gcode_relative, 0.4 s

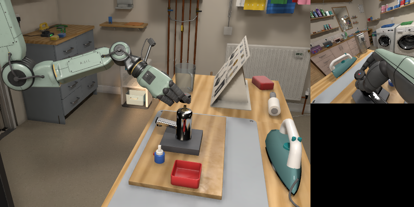R 675 -45 201, 74 17 -65, 22 -98 0, 21, tips 19 27 149, 21 81 150, 8 54 76, -14 52 68. Base. Camera 522 -963 607, 6 91 -42, 100 -6 0

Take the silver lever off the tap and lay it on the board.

G91 G1 X4.8 Y58.4 Z-11.3 A0.0 B0.0 C0.0 S6.3
